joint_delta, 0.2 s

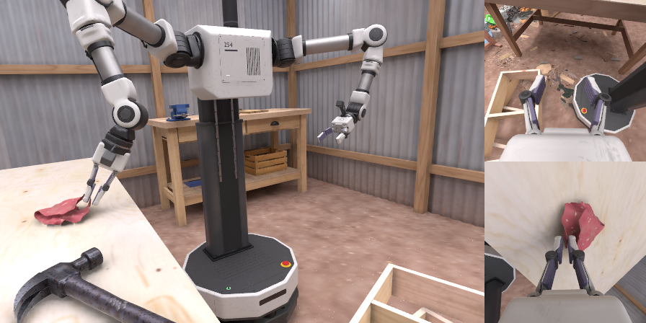R joints 118 50 108 68 49 73, 380 -594 820, -11 -50 -86, -18 -84 51, 9. L joints 105 51 119 58 -44 -11, 340 253 852, 15 -89 -43, -99 -17 0, 70. Torso joints 702. Camera 1146 -615 1035, -84 49 -22, 51 86 -6

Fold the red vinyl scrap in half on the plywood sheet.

R507489516500513515506 L500500501500500499500
